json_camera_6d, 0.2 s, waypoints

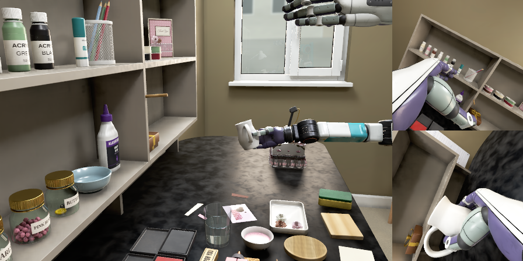R 188 17 1217, -90 7 -42, -41 13 90, 63, tips 15 8 123, 21 85 123, 4 87 123, -13 84 120, -28 82 106. L 213 -219 609, -53 5 85, 84 13 52, 93, tips 15 10 122, 21 -103 119, 4 -105 123, -13 -106 119, -28 -101 98. Camera 482, -2 -97 -24
{"right": {"position": [0.188, 0.017, 1.217], "rotation": [-0.122, -0.989, 0.085, -0.414, 0.129, 0.901], "gripper": 0.063, "thumb": [0.015, 0.008, 0.123], "index": [0.021, 0.085, 0.123], "middle": [0.004, 0.087, 0.123], "ring": [-0.013, 0.084, 0.120], "little": [-0.028, 0.082, 0.106]}, "left": {"position": [0.213, -0.219, 0.609], "rotation": [0.082, -0.990, 0.115, 0.843, 0.131, 0.521], "gripper": 0.093, "thumb": [0.015, 0.010, 0.122], "index": [0.021, -0.103, 0.119], "middle": [0.004, -0.105, 0.123], "ring": [-0.013, -0.106, 0.119], "little": [-0.028, -0.101, 0.098]}}

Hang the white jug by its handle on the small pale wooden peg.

{"right": {"position": [0.189, 0.017, 1.216], "rotation": [-0.123, -0.989, 0.085, -0.414, 0.129, 0.901], "gripper": 0.049, "thumb": [0.015, 0.036, 0.118], "index": [0.021, 0.068, 0.122], "middle": [0.004, 0.078, 0.122], "ring": [-0.013, 0.080, 0.120], "little": [-0.028, 0.081, 0.107]}, "left": {"position": [0.214, -0.219, 0.608], "rotation": [0.083, -0.990, 0.115, 0.843, 0.131, 0.521], "gripper": 0.093, "thumb": [0.015, 0.010, 0.122], "index": [0.021, -0.103, 0.119], "middle": [0.004, -0.105, 0.123], "ring": [-0.013, -0.106, 0.119], "little": [-0.028, -0.101, 0.098]}}
